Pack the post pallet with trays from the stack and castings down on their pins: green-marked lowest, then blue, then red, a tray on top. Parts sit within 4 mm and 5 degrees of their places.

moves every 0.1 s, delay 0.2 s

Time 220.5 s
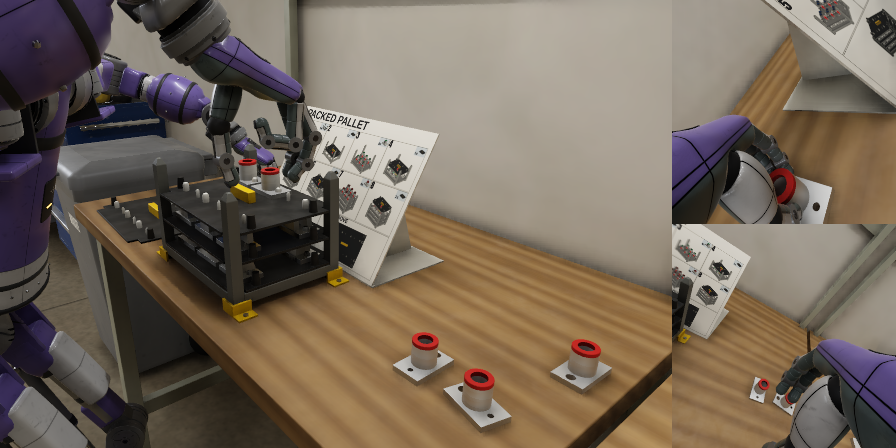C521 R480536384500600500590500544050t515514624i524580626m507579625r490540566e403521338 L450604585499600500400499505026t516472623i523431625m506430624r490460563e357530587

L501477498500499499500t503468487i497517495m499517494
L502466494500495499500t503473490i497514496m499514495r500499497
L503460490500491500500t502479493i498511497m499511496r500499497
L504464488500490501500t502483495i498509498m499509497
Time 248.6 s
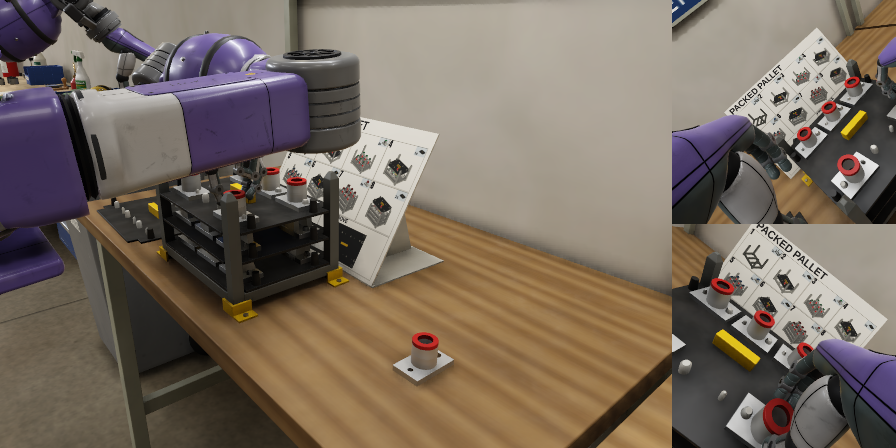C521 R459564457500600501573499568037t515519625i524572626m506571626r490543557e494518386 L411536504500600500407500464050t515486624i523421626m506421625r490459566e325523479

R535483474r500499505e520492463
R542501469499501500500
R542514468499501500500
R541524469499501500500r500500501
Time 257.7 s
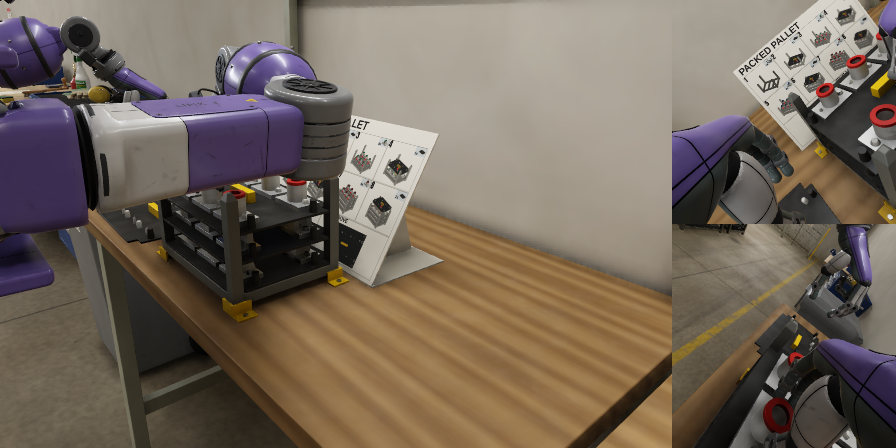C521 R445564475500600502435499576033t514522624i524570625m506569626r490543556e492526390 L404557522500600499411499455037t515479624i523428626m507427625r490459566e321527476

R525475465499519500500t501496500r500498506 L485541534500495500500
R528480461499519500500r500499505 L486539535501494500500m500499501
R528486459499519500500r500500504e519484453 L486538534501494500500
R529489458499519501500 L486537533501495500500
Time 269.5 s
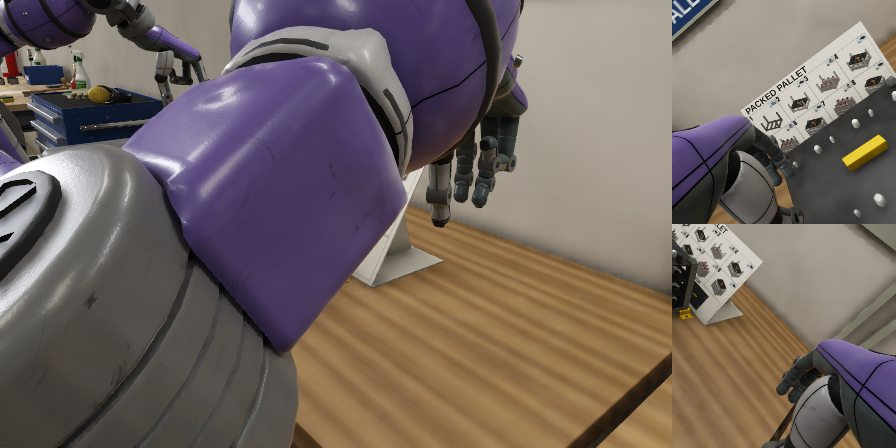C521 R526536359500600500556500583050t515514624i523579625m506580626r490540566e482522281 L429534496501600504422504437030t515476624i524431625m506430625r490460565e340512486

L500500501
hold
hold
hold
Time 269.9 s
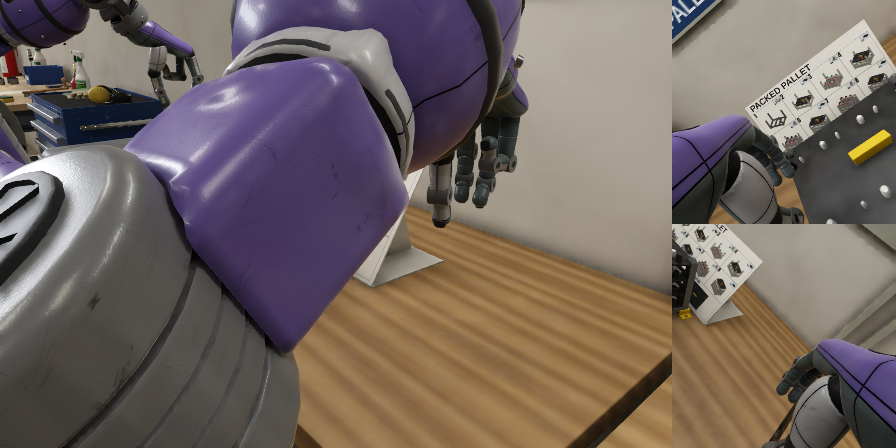C521 R526536359500600500556500583050t515514624i523579625m506580626r490540566e482522281 L427533497501600504423503437030t515476624i524431625m506430625r490460566e338513486

hold
hold
hold
hold
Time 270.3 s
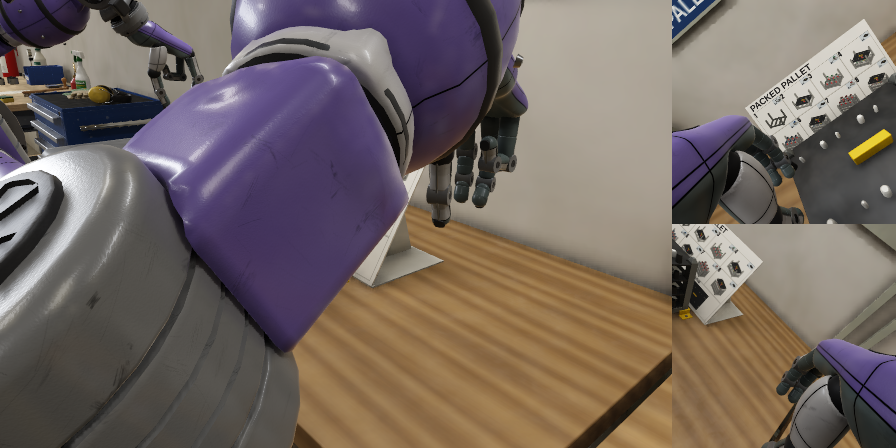C521 R526536359500600500556500583050t515514624i523579625m506580626r490540566e482522281 L427533497500600504423503437030t515476624i524431625m506430625r490460566e338513486

hold
hold
hold
hold
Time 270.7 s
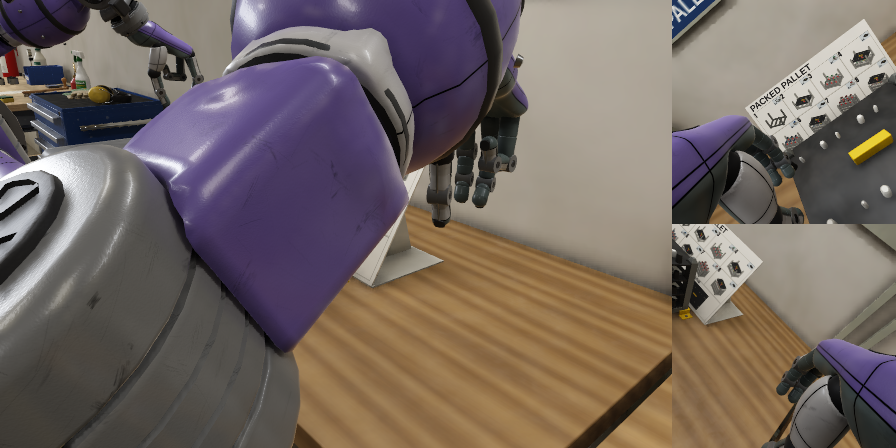C521 R526536359500600500556500583050t515514624i523579625m506580626r490540566e482522281 L427533497500600504423503437030t515476624i524431625m506430625r490460566e338513486

done
